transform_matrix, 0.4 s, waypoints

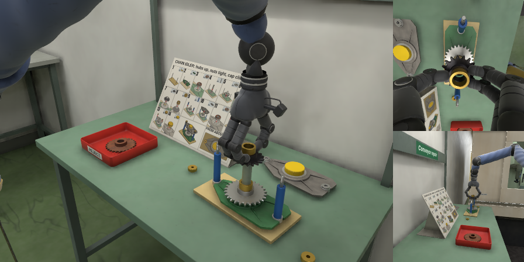R 230 -795 157, 0 0 -100, -73 68 0, 35, tips 0 -29 158, 15 28 160, -15 27 159. Base. Camera -477 -731 562, 90 8 -44, 9 -100 0
matrix: -0.680 -0.734 -0.002 0.230 -0.734 0.680 0.001 -0.795 0.000 0.002 -1.000 0.157; gripper: 0.035; thumb: 0.000 -0.029 0.158; index: 0.015 0.028 0.160; middle: -0.015 0.027 0.159
base: 0.000 0.000 0.000

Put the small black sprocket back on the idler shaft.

matrix: -0.680 -0.733 -0.001 0.230 -0.733 0.680 0.001 -0.795 0.000 0.002 -1.000 0.152; gripper: 0.020; thumb: 0.000 -0.021 0.155; index: 0.015 0.020 0.157; middle: -0.015 0.021 0.157
